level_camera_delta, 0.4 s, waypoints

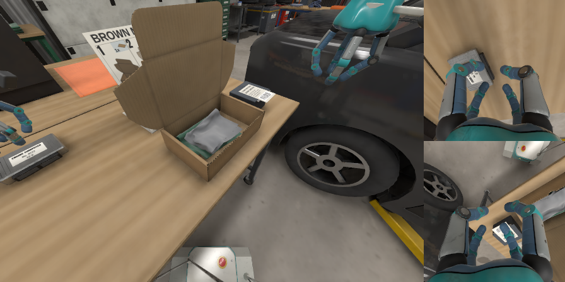R 263 131 319, 0 100 0, -85 0 53, 33, tips 0 -23 123, 32 0 124, 0 23 123, -31 0 123. L -435 222 205, 1 100 4, 98 -1 -21, 32, tips 0 23 123, 31 0 123, 0 -23 123, -31 0 123. Base. Head 0 48. Camera 1147, 0 74 67, 100 0 0

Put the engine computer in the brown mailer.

R500500500500500500501t500500500i500500500m500500500r499500501 L420521533497548503501t500499500i500500500m500500500r499500501 B500500500
